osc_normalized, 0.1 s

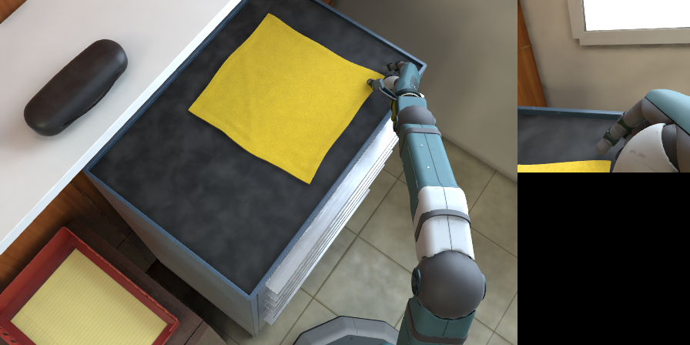R 473 -561 18, 69 -12 -72, -16 -99 1, 18, tips 15 23 124, 15 70 125, 6 43 75. Camera 295 120 1081, 22 -28 -93, -80 -61 -1

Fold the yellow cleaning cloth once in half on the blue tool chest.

[0.000, -0.001, -0.009, 0.000, 0.000, 0.000, 0.61, 0.000, 0.000, 0.000, 0.000, 0.000, 0.000, 0.000, 0.000, 0.000]
